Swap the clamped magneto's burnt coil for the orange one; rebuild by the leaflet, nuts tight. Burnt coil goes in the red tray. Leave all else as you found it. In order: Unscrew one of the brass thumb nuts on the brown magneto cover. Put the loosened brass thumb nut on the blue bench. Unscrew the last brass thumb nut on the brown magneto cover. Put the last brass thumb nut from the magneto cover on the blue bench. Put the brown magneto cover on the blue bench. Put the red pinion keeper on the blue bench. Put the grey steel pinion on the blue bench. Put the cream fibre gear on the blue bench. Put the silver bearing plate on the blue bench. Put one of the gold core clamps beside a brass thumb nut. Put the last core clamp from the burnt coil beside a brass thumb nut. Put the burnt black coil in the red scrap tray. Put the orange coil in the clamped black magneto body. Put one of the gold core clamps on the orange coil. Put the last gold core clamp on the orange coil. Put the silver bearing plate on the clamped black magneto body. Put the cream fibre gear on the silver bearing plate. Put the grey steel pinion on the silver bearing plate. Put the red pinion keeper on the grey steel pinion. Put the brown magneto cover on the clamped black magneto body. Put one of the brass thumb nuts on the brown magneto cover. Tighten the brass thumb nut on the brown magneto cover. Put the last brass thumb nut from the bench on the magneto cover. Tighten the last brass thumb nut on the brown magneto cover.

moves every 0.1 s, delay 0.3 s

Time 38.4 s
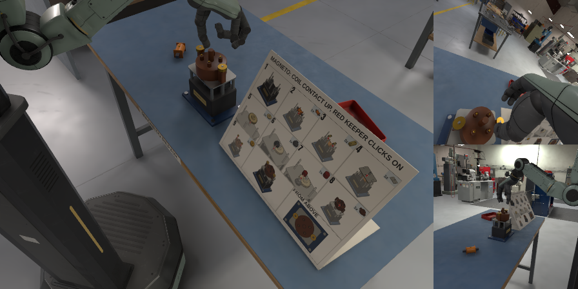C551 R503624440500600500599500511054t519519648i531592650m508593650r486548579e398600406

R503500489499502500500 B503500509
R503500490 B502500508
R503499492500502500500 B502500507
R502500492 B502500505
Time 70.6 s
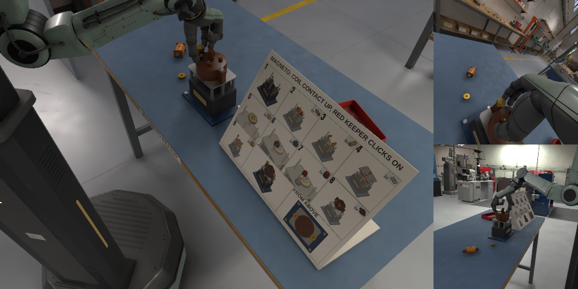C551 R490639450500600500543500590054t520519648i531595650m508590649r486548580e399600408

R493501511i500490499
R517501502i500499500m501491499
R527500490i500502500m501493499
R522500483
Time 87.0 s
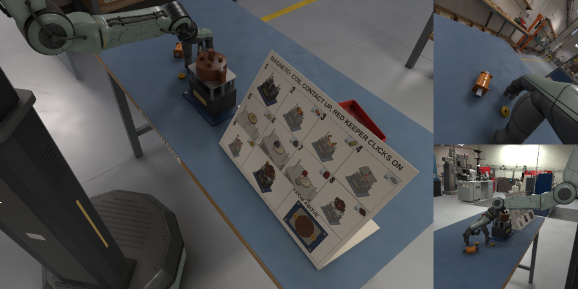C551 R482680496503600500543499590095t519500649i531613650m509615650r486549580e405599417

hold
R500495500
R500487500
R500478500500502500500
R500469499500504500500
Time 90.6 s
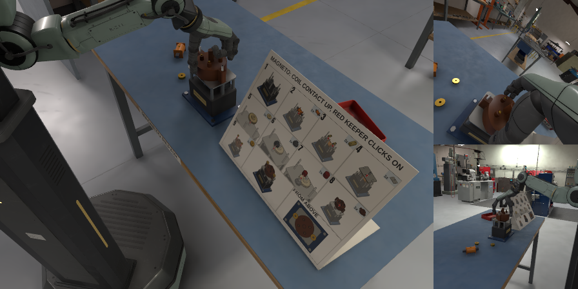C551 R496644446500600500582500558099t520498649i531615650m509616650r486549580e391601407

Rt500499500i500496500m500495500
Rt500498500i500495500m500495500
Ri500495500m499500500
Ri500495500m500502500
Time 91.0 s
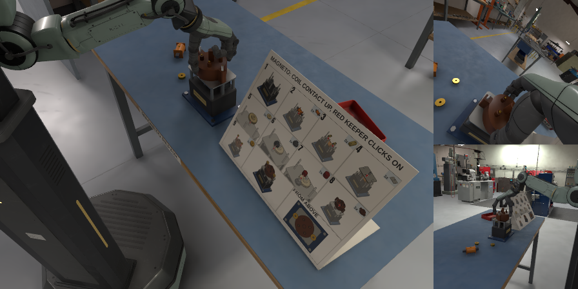C551 R496644446500600500582500558087t520503649i531610650m508609650r486549580e391601407

Rt500506501i499498500m500497500
Rt500516500i499494500m500491499r500500497
Rt501526499i499489500m500487498r500500496
Rt501528499i499487500m500487498
Rt501527498i499486499m500485498r500500497
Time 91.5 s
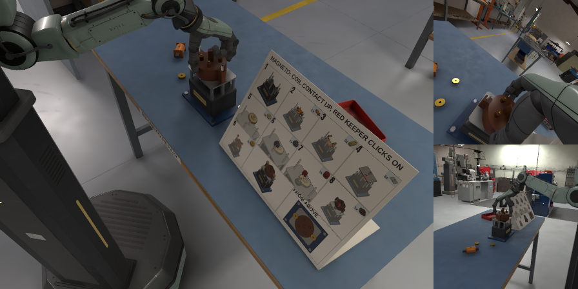C551 R496644446500600500582500558086t520502649i531606650m508607650r486549580e391601407

Rr500500497
Rr500500497
Ri499486500r500501497
Rt501529499r500501497
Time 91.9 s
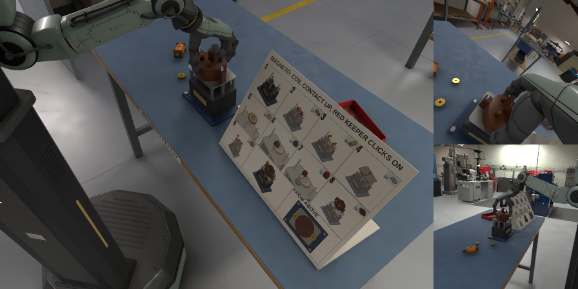C551 R496644446500600500582500558082t520505649i531605650m508606650r486549576e391601407

hold
Rr500501497
hold
hold
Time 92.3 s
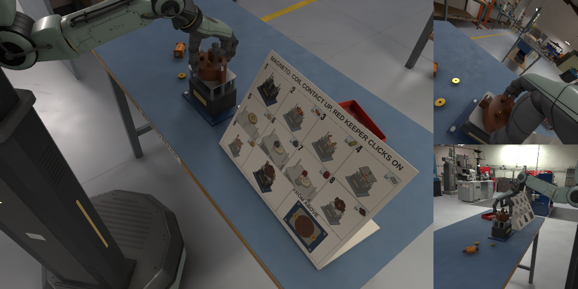C551 R496644446500600500582500557082t520504649i531605650m508606650r486550571e391601407

R500497500r500501498
R500494500
R500488500
R500482500
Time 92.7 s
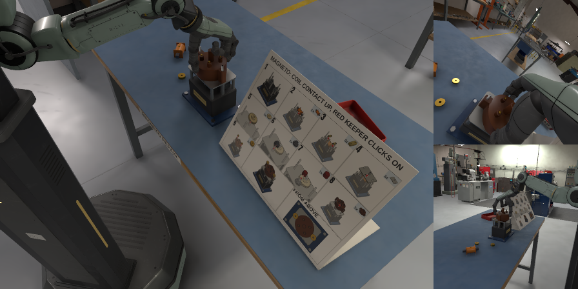C551 R496644446500600500582500557082t520504649i531605650m508606650r486551569e391601407

R500478500
R500477500
R500478500
R500480500
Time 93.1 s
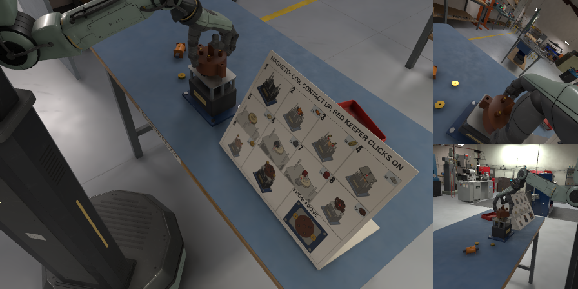C551 R496639446500600500582500557082t520504649i531605650m508606650r486551567e392601407

R500486500
hold
R500499500
hold
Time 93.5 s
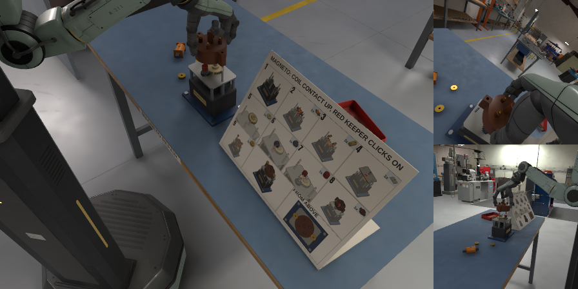C551 R496629446500600500582500557082t520504649i531605650m508606650r486551567e394601407

hold
R491500510
R480500521
R471501531
R466501537
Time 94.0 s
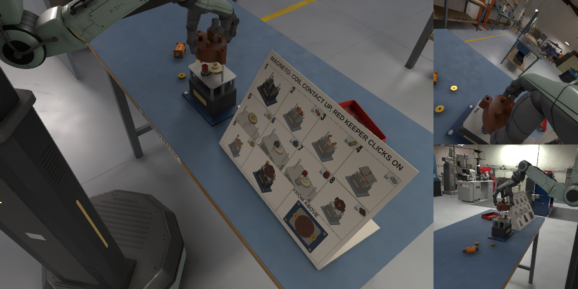C551 R495628446500600500582500557082t519504649i531605650m508606650r486551567e395601408

R464502539
R464504539501500500500
R465506539
R465507539
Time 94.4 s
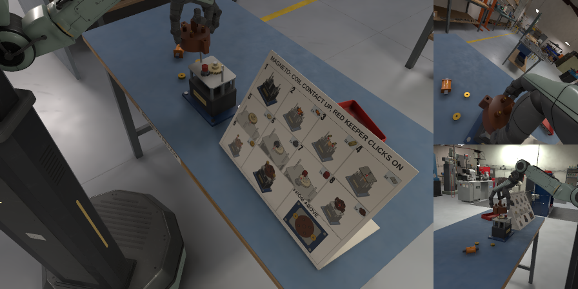C551 R482629461500600499582500557082t519504649i531605650m508606650r486551567e388601406

R465509538
R465511538
R466514538
R467517537
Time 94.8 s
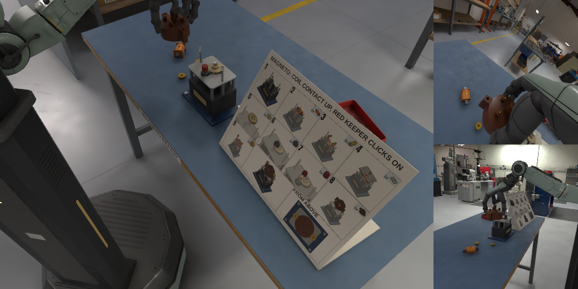C551 R467632478500600499582500557082t519504649i531605650m508606650r486551567e385600401

R468520536t502529499i498486500
R469524534
R472530531
R475535528
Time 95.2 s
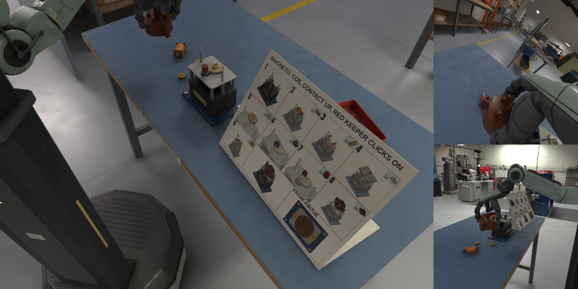C551 R451639495501600499582500557082t519504649i531605650m508606650r486551567e387600401

R479541523
R484545518
R490545511
R495542506501501500500
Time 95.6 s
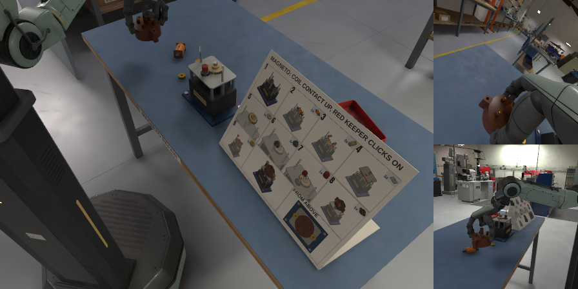C551 R439653509500600500582500557082t520504649i531605650m508606650r486551567e390601405

R498531501
R500518499
R501508499
hold
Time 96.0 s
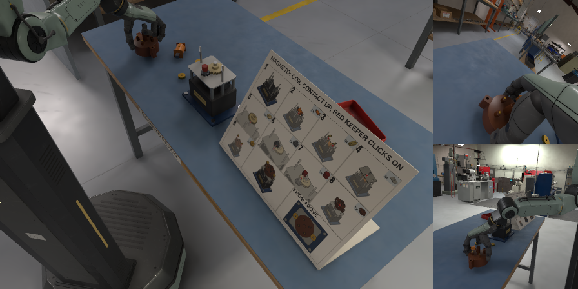C551 R435672514500600500582500557082t520504649i531605650m508606650r486551567e392601410

hold
Rt501522500i499489500m500489499
Rt500507500i499496500m500496500
Rt500499500i500501500m500501500
hold
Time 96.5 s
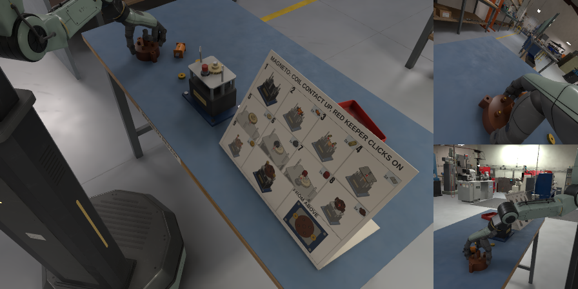C551 R435675513500600500583500556083t520503649i531605650m508606650r486551567e392601411

Ri500501500m500501500
R500500500t500500501i500501500m500501500
Rt500498500i500503500m500503500
Rt500494500i500508500m500508500r500499504
Rt500492500i500510500m500510500r500499506
Ri500509500m500509500r500499506
Rr500499507
Rt499500500r500499506
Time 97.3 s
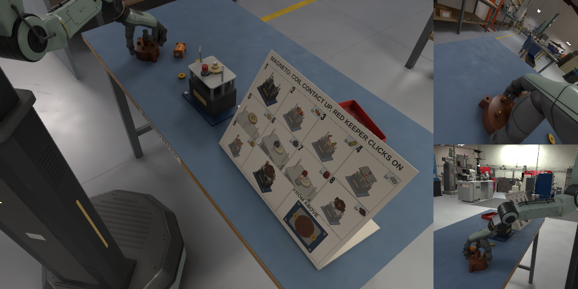C551 R435675513500600500583500556093t520498649i531611650m508611650r486551568e392601411

R500498500r500499505
R500491500
R500484500
R500479500
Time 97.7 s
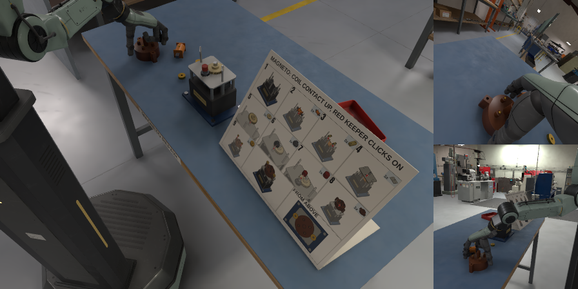C551 R435675513500600500583500556108t520492649i531620650m508620650r486549577e392601411

R500477500
R500478500
R500481500
R500488500
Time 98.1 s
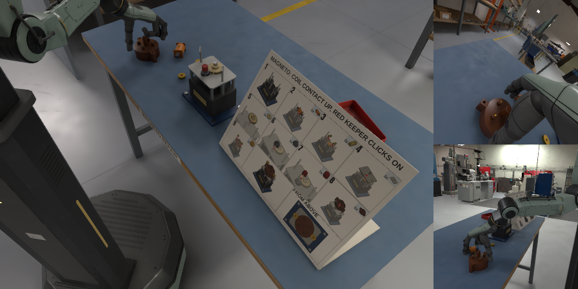C551 R435669513500600500583499556108t519492649i531620650m508620650r486549579e391601409

hold
hold
hold
Ri499500500m500499500
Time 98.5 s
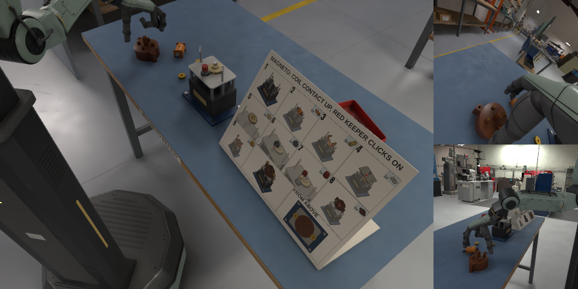C551 R435661513500600500583499556108t519492649i531620650m508620650r486549579e391601409

Rt500499500i496502500m499483498
Rt500497499i492504499m498451481
Rt500496499i491504499m499439454
Rt501496499i493503499m501458447
Rm502484464
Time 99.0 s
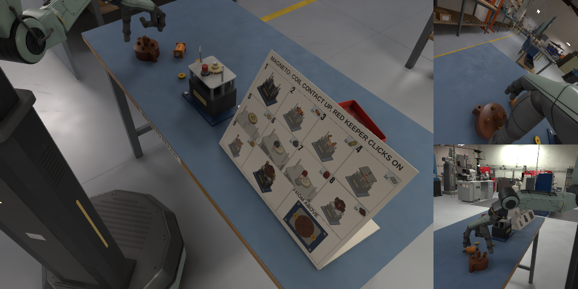C551 R435661513500600500583500556104t519492649i528622650m507607648r486549579e391601409

Rt500499500
Rm500499495
hold
hold
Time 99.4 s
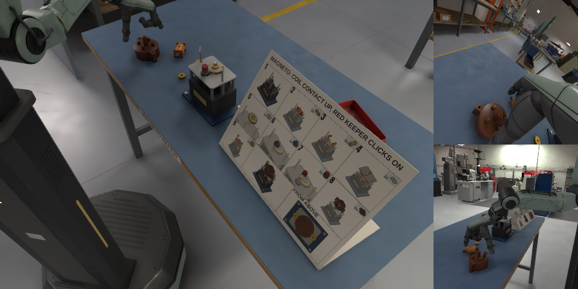C551 R435661513500600500583500556082t520487648i520625649m508554595r486549579e391601409

R501492499500507500500t500505501i500491501
R502485497500514500500t500508501i499488501
R504483495500517500500t500511501i499487501
R506484493499518500500t500510501i500490501
R508484490499518500500i500490500
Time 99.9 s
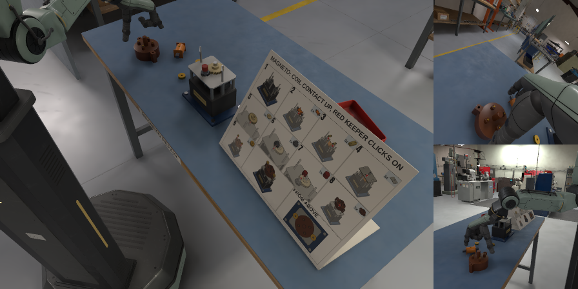C551 R435660513500600500585500553080t519488648i520622649m508553590r486549579e391601409

R510485488500517500500t500504499i500489496
R513487484499517500500t500503498i500489489
R515487481499518500500t500506499i502491485
R517488479499518500500t500508499i503492485
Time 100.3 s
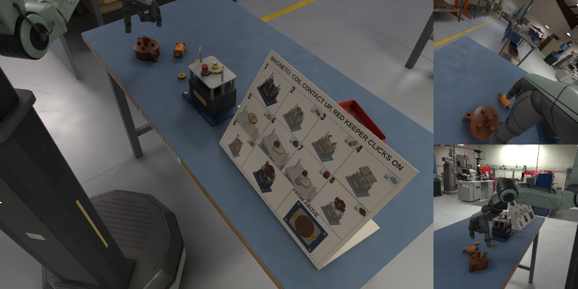C551 R437653511500600500595500532060t519501651i519608650m508553590r486549579e392600413

R519489476499518500500t500509495i502492491
R522490473499518500500t501510488i502491497
R524492470499517500500t502511482i500496500
R526492467499517500500t502510485i501496500
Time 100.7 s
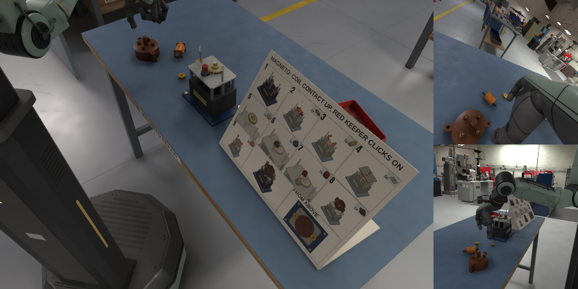C551 R443647503500600501600500505047t520507649i521592636m508553590r486549579e393600414

R528493464499518499500t501509492i500498500
R530494462499518499500t500503500
R530496461499517500500i500496499m500500498r500500499
R531497460499516500500t500496499i500499500m501500500r500500501
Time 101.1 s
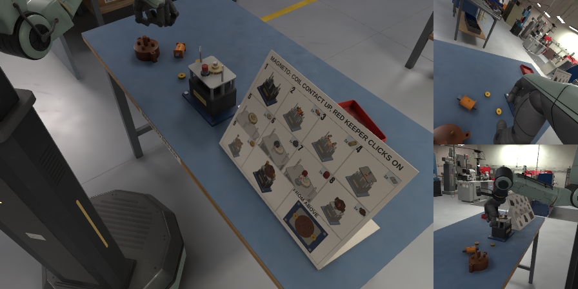C551 R454643489500600500597501475026t522523631i523584631m508553590r486549579e393600413

R532497459499515499500t500500498r500500501
R532498460499515499500t501504498i500502500m500500501
R531499460499514499500i500501500
R531500460499513499500t500503500
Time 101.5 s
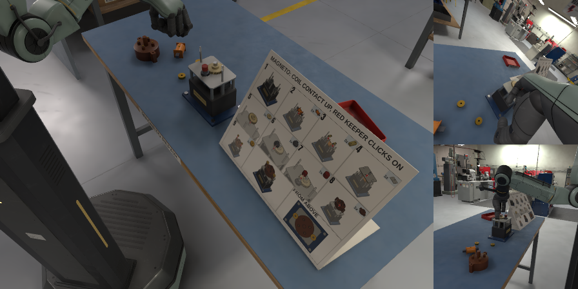C551 R468640471499600500587501451022t522525630i523580630m508553589r486549579e394600411

R530501461499514499500t500504499i501494498m500500498r500500498
R527503466499515499500t500501500i499500500m500500501r500499500
R521507473499515500500t500501500i500501500m500500501
R512515485499512500500m500500501r500500501
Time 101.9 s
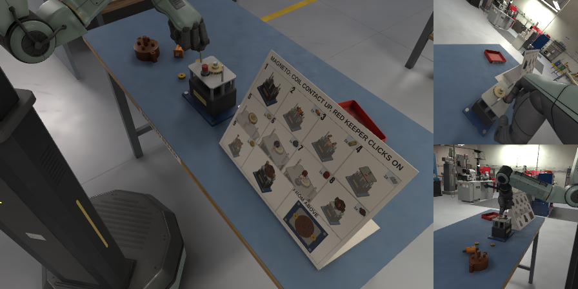C551 R482640453500600501574501433019t523529629i523582630m508553590r486549580e396600412

R505520495499507499500
R501518499
R499513500
R499507500
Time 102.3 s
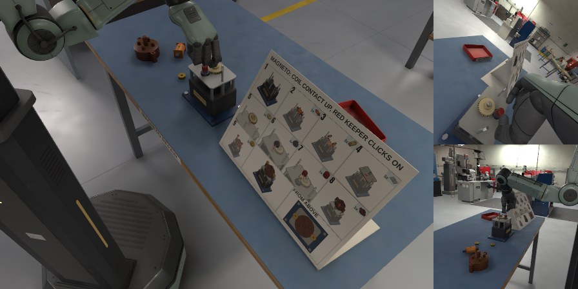C551 R490644442499600500559501419017t522531628i523581630m508553590r486548580e401600414

hold
R500501500
hold
hold
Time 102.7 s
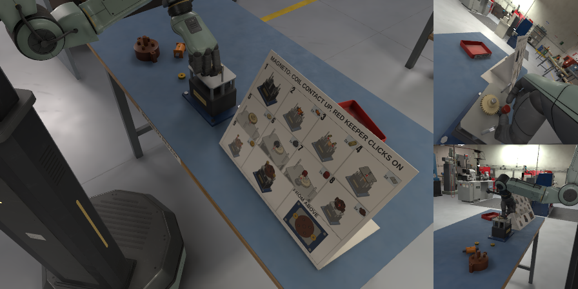C551 R491650442500600500557500418017t522531628i523581630m508553590r486548580e401600414

hold
hold
Rt500503500i500497500
Rt500505500i500496500
Ri500496500
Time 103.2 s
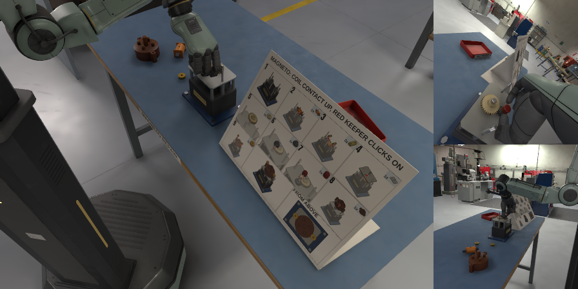C551 R491650442500600500557500418017t522531628i523581630m508553590r486548580e400600414

Ri501496500
Rt500502500i501496500
Ri501496500
Rt500502500i500496500
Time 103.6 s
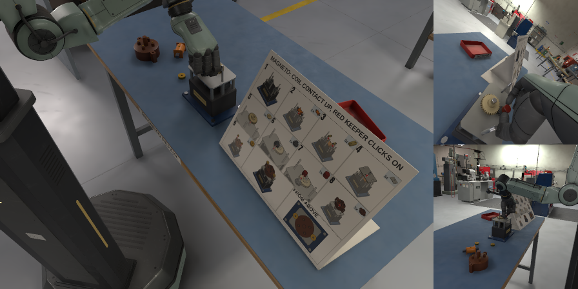C551 R491650442500600500557500418010t523535629i523577630m508552590r486548580e400600414

Rt500503500i500496500
Rt500498500i500496500
Rt500501499i500498499m500500499r500500499
Rt500507496i501493496m500500497r500500497
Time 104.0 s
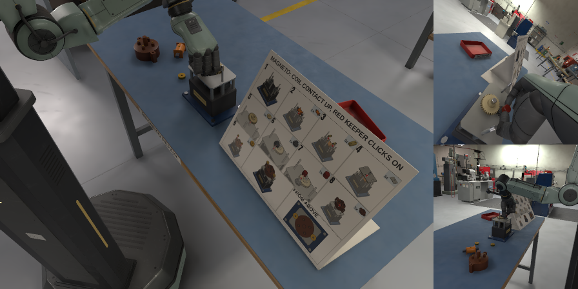C551 R491650442500600500557500418006t523538629i524572630m508552590r486548580e400600414

Rt501513494i502489493m500500496r500500496
Rt501513494i502488493m500500496r500500496
Rt502514495i503487494m500500496r500500497
Rm500500496r500500497
Rm500500496r500501497
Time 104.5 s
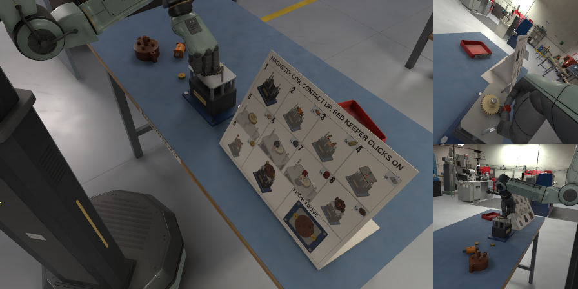C551 R491650442500600500557500418004t522539628i524571630m508553587r486549577e400600414

Rt501513494m500500496r500501497
Rm500500496r500501497
R501500501
Rm500501497r500501497
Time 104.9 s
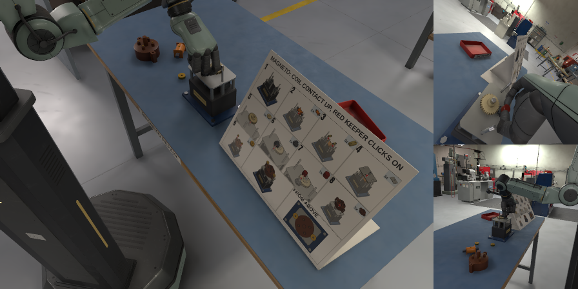C551 R490650441500600499557499418003t523540628i526571630m508553581r486549573e400600414

R501498501
R501497501
R501496501t502513494i500486492r500501499
R501495500
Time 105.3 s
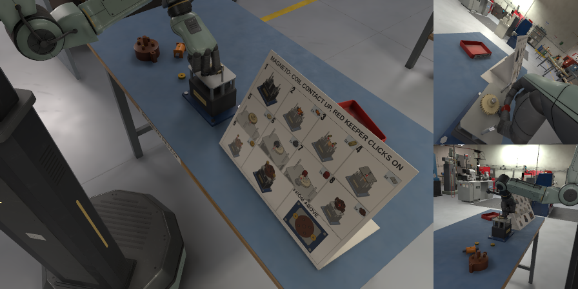C551 R491650442500600499557499418003t522540628i526571630m508553577r486550570e400600414

R500494500
hold
hold
R500500500
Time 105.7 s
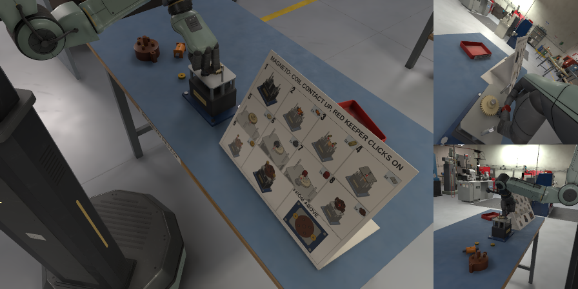C551 R491648442500600500557500418003t522540628i524571631m508554576r486551568e401600414

hold
hold
R500489500500499500500t502510496i502489494
R502479502500497500500t502508497i502491495
R511482512500491500500t501506498i501493496
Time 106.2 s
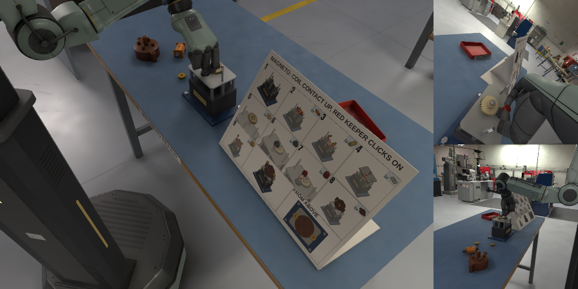C551 R491648442500600500557500418003t522540628i524571631m508554576r486551568e401600414

R521489523500486499500t501505498
R528494530500483499500i501494497
R531498532501482499500t501504498i501495497
R533500533501482499500
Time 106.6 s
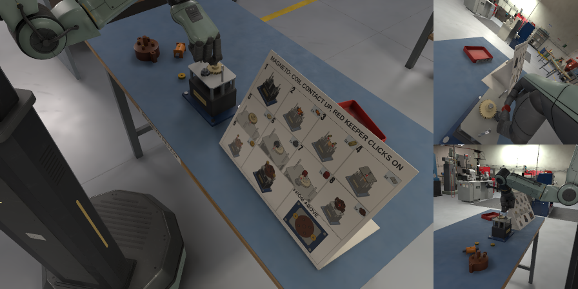C551 R493641444500600500562500422004t523539628i524571631m508554576r486552568e402600415

R532500533501482499500i501496498
R531502532501482498500
R529505530501482498500t500504499
R526509527501482498500
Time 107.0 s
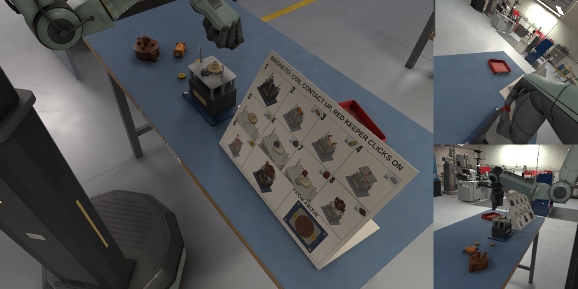C551 R505640456501600500579499438004t523538628i524570630m508554576r486551568e410598421

R524513524501482498500
R521519521501483498500
R518525518502485499500
R514535515502487499500
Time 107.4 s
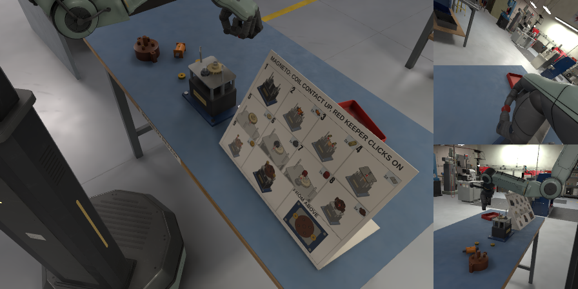C551 R520642471502600501594498466005t523538629i524571630m508554576r486551568e419595427

R511545512501488498500
R506551506501489498500
R502551501501490499500
R499548499501492499500
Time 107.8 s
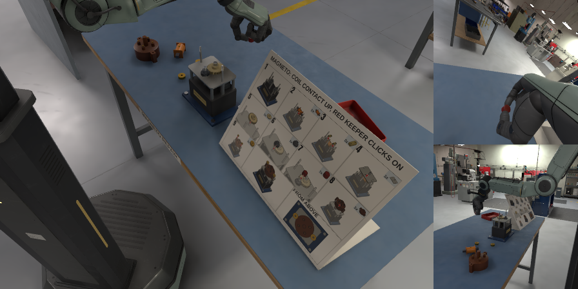C551 R528654480502600502599498489005t523538629i524571630m508554576r486551568e425592430

R499542499502494499500
R499531499501496499500
R499519499
R499510499
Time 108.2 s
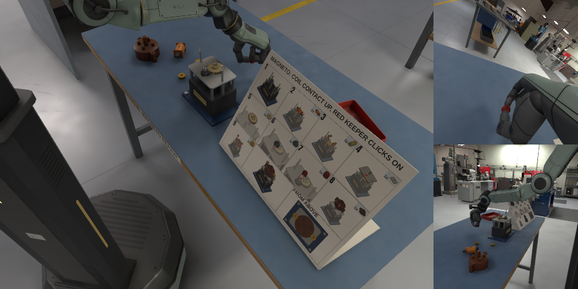C551 R530676482503600502600497504005t523538629i524571630m508554576r486551568e430590431

hold
hold
hold
Rt500503499i500497499
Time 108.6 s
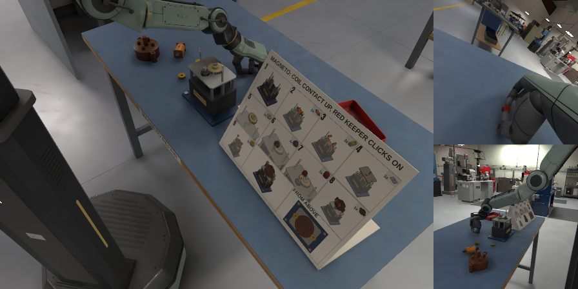C551 R530685482504600503600496508005t523538629i524571630m508554576r486551568e434587433

R500500500t500501500i500499500
Rt500499500i500501500
hold
Rt500499500
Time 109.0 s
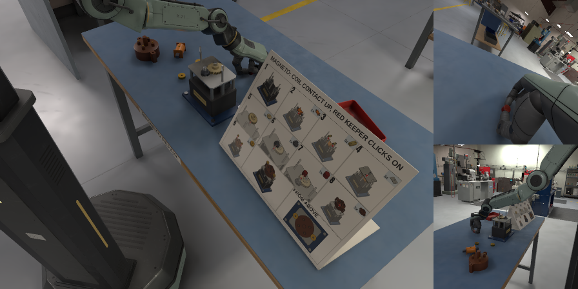C551 R530685482504600503600496508005t523538629i524571630m508554576r486551568e434587433

Rt500499500i500501500
Rt500497500i500503500
Rt500493500i499509499m500499503r500499503
Rt500489500i499510500m500500507r500499506
Rt500489501i499508500m500500507r500499506
Rt500492500i499504500m500500507r500499506
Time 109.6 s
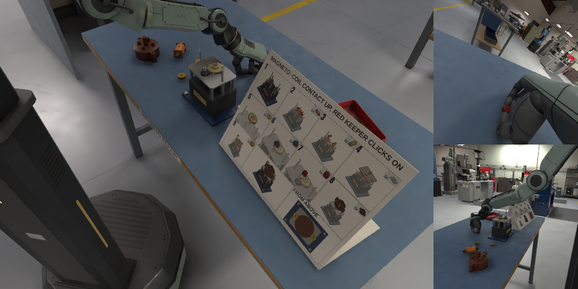C551 R530685482504600503600496508008t523536628i524573631m508554576r486551568e434587433

Rm500499506r500499505
Rm500499505r500499505
Rt499500500m500500503r500499503
R500498500t499502499
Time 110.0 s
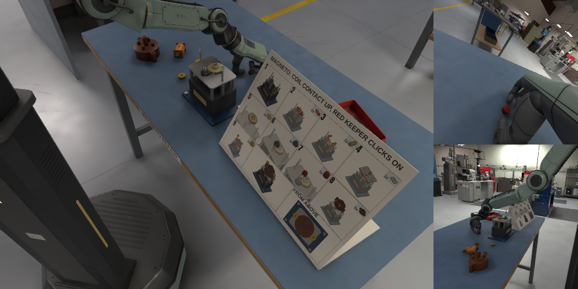C551 R530685482504600503600496508025t523524629i523584630m508553584r486550575e434587433

R499492500
R500484500t500504501
R500474500500502500500t500504501
R500465500500505500500
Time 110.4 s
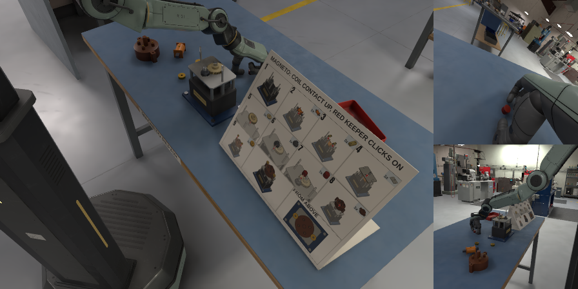C551 R530685482504600503600496508026t522523628i523584630m508552589r486549579e434587433

R500457500500507500500
R500451500500508501500t500501500
R498450498500509501500
R495451496499509501500
